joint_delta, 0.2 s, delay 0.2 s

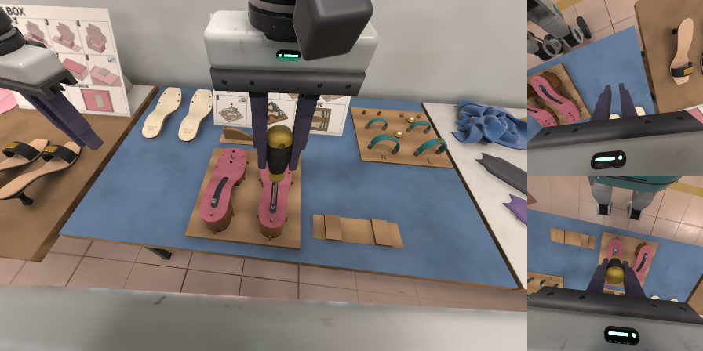R joints 110 15 -78 105 -67 100 -85, 332 -8 240, 0 0 -100, 1 100 0, 33. L joints 117 70 -103 108 102 -99 23, 410 360 180, 0 0 -100, 26 97 0, 19. Torso joints 358. Head 3 55. Camera 142 3 466, 57 3 -82, 5 -100 0

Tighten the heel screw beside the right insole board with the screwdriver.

R498500500501498499498468
